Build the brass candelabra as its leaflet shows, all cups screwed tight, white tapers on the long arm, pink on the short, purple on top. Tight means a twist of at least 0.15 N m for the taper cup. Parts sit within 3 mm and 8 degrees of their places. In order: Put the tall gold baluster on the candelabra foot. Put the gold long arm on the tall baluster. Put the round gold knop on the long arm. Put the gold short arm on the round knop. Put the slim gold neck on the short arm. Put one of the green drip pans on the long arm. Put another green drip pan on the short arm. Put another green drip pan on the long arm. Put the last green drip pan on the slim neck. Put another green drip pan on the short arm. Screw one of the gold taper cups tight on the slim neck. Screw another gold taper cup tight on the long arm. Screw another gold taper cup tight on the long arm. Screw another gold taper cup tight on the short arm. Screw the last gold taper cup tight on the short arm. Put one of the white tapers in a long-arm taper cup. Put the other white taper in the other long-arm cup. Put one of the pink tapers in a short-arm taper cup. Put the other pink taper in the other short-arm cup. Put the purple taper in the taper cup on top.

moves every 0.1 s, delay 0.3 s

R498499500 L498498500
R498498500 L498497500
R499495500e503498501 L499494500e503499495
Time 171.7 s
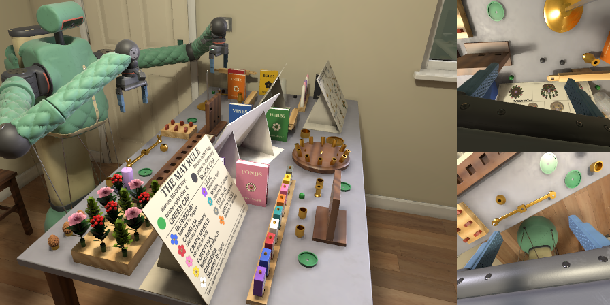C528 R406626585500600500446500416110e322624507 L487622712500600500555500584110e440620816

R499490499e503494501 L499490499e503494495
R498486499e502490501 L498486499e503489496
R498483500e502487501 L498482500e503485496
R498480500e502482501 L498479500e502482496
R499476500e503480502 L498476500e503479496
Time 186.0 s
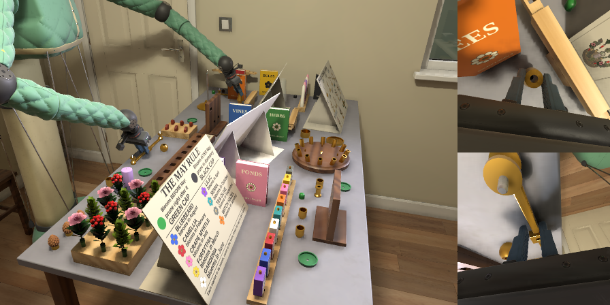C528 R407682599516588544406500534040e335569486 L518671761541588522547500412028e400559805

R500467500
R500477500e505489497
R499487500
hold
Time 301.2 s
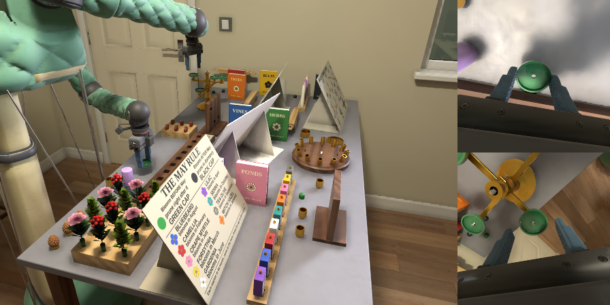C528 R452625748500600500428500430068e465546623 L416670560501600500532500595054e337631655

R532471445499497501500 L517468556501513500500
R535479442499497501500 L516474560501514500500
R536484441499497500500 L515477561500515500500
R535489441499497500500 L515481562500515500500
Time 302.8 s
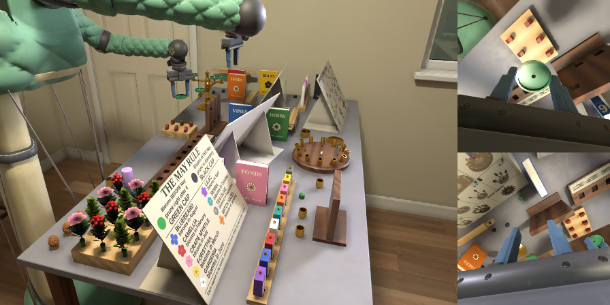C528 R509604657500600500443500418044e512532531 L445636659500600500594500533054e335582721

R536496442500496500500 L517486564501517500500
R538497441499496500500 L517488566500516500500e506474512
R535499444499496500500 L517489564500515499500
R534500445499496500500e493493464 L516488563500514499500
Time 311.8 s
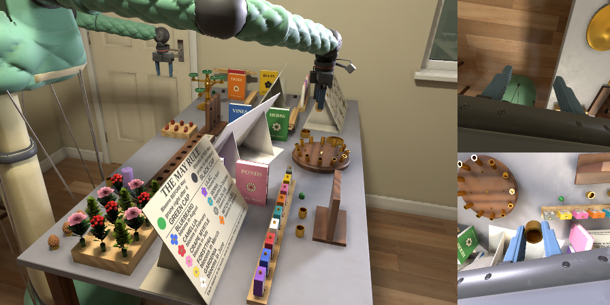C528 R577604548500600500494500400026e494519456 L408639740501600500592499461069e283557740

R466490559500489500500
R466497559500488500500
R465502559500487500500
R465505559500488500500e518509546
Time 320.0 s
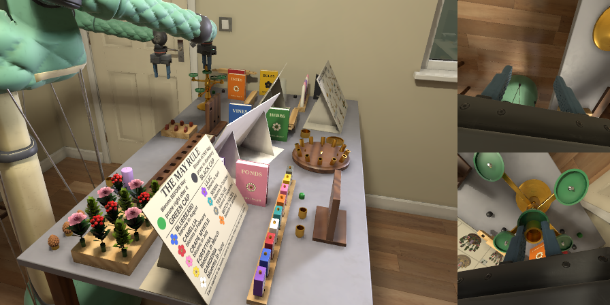C528 R470629745500600500444500583026e467554618 L407640740500600500592499461069e283556741

R500498498500558500500
R500498498500556500500
R500498498500557500500
R500499498500557500500e481509512
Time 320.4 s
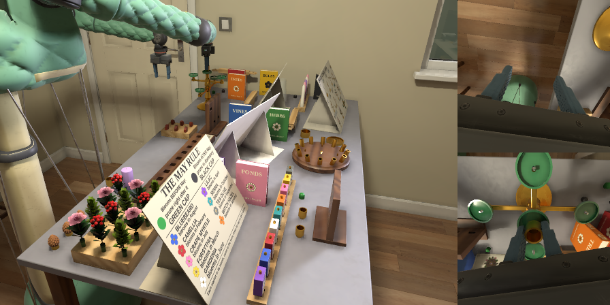C528 R470629745500600500523500597026e466557618 L407640740500600500592499461069e283556741

R500499498500557500500
R500499498500541500500
R500499498500518500500
hold
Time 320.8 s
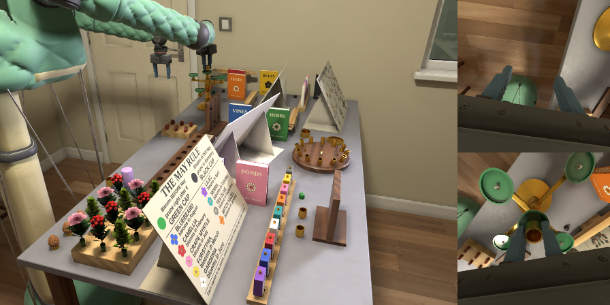C528 R469629745500600500582500557026e464560618 L407640740500600500592499461069e283556741

hold
R500498498500477500514 L500493499500501500500
R500499498500454500509 L500487499
R500499497500443500500 L500486500
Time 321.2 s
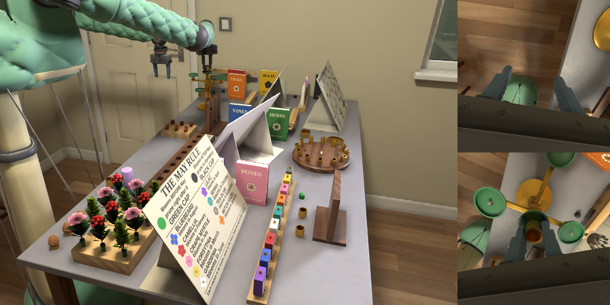C528 R469629745500600500594500534026e463561618 L407640740500600500592499461069e283556741

R501499497500441500500 L500488499
R501499497500442500500 L500492498
R501499497500441500500
R500497498500442500500
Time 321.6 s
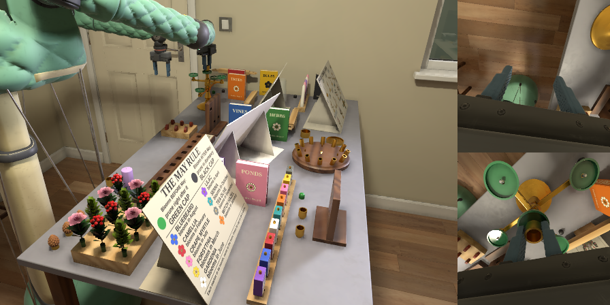C528 R469629745500600500556500583026e464559618 L407637741500600500592499461069e283555741

R499497498500443500500
R499497498500443500500
R499497499500442500500
R500498499500443500500
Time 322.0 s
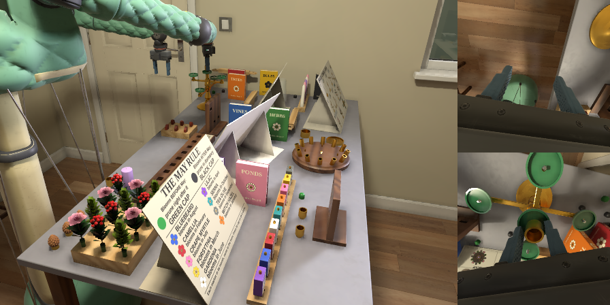C528 R470629744500600499466501594035e467555618 L407635740500600499592499461069e282554741

R500498498500443501500
R500497498500442501500
R500497498501442500500
R499498498501442500500e488500512
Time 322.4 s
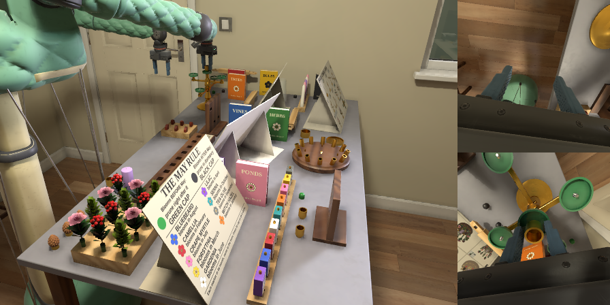C528 R471629745501600499408501538035e467552619 L407635740500600499592499461069e282554741

R500498498500443500500
R499499498500441500500
R499498498500442500500
R499499498500442500500
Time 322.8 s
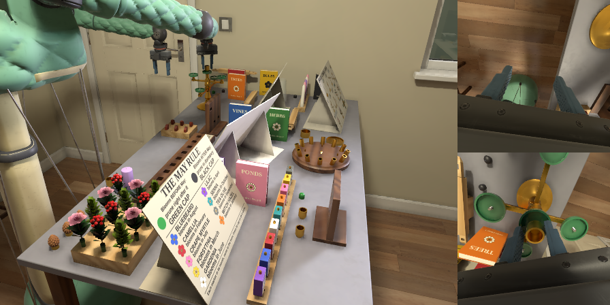C528 R471629745500600500410500457035e468550619 L407635740500600499592499461069e282554741

R500498499500443500500
R500498498500442500500
R500497498500442500500
R500497498500441500500
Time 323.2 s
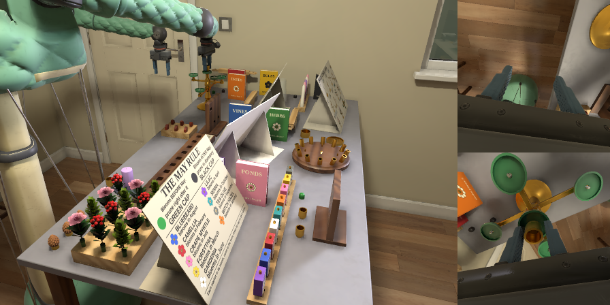C528 R470629745500600500461500408035e469548619 L407635740500600499592499461069e282554741

R499498498500443500500
R499498498500442500500
R500498498500443500500
R500497498500443500500
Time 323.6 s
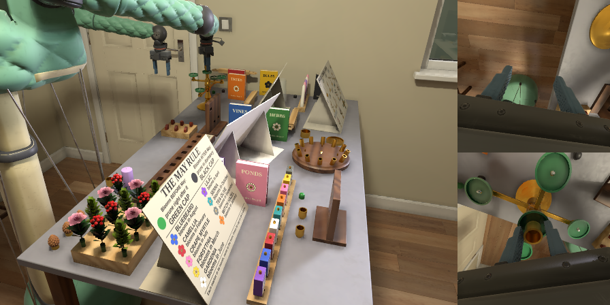C528 R470629745500600500552500415035e469545619 L407635740500600499592499461069e282554741

R500497498500459500500
R500498498500482500500
hold
R499498498500500500500
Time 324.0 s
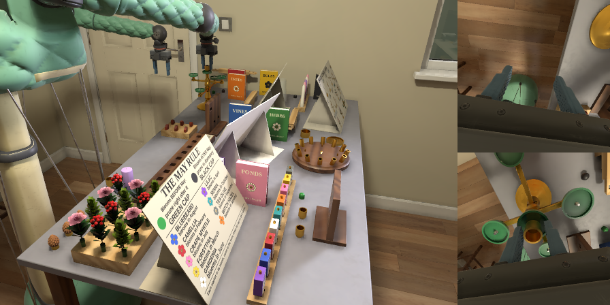C528 R470629745500600500596500473035e470543620 L407635740500600499592499461069e282554741

R499498498500501500482
R499498498500517500500e484510513
R500499498500539500500
R500499498500553500500
R500499497500557500500
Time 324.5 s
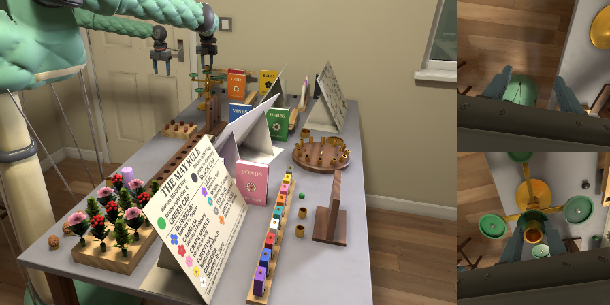C528 R469629745500600500597500476035e470543620 L407635740500600499592499461069e282554741

R500499497500559500500
R500499498500559500500
R500499497500558500500
R500499497500558500500
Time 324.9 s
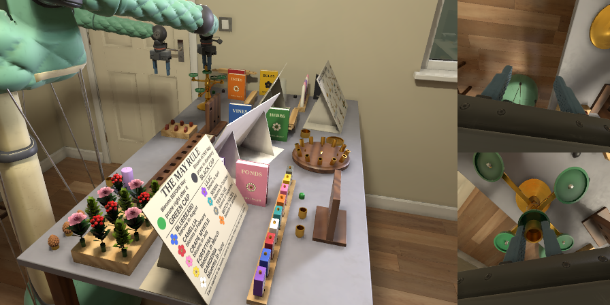C528 R470629746500600500553500415026e469546619 L407635741500600499592499461069e282554741

R500498497500557500500
R500498497500558500500
R500498498500558500500
R500499498500558500500e483510512
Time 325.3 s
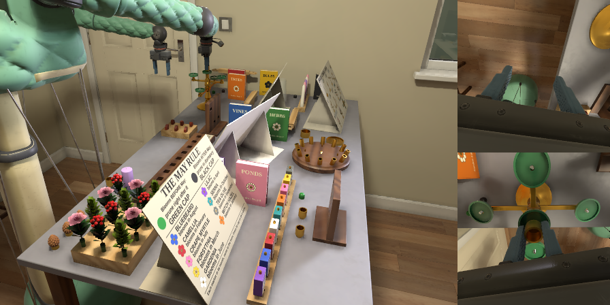C528 R470629746500600500473500404026e469547619 L407635741500600499592499461069e282554741

R500499498500558500500
R500499497500558500500
R500499497500558500500
R500499497500558500500
